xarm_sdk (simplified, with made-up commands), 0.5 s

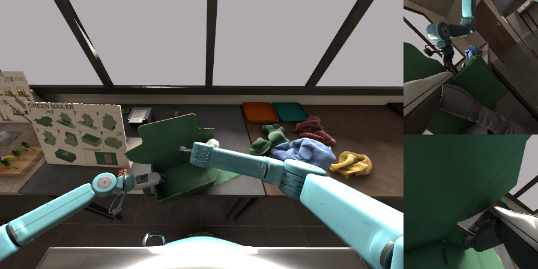R 467 -36 908, 11 4 -99, 85 -53 7, 0, tips 15 41 124, 22 52 125, 4 56 125. L 340 163 860, 15 -37 -92, -34 85 -40, 53, tips 61 32 105, 20 -38 113, 6 -34 104. Base. Head 0 49. Camera 117 -1 1453, 66 0 -75, 0 -100 0
right.set_servo_cartesian([467.2, -36.0, 908.2, 176.0, -5.0, 58.3])
right.set_gripper_position(0)
right.move_thumb(14.6, 41.3, 123.9)
right.move_index(21.8, 51.9, 125.0)
right.move_middle(3.9, 56.2, 124.7)
left.set_servo_cartesian([339.7, 163.5, 860.4, -156.3, 0.0, -158.2])
left.set_gripper_position(468)
left.move_thumb(60.7, 31.8, 104.6)
left.move_index(20.0, -37.6, 113.2)
left.move_middle(6.0, -34.5, 103.9)
base.move(0.0, 0.0, 0.0)
head.move(0.1, 48.7)

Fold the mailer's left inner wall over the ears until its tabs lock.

right.set_servo_cartesian([467.9, -35.1, 906.0, 176.1, -5.0, 58.2])
right.move_thumb(23.8, 66.4, 112.5)
right.move_index(19.6, 36.8, 117.8)
right.move_middle(4.3, 48.8, 121.1)
left.set_servo_cartesian([337.8, 165.4, 850.0, -156.2, 0.0, -158.1])
left.set_gripper_position(442)
left.move_thumb(60.1, 32.4, 104.5)
left.move_index(20.0, -36.6, 112.1)
left.move_middle(6.5, -29.9, 97.3)
base.move(-0.1, 0.0, 0.0)
head.move(0.2, 48.7)
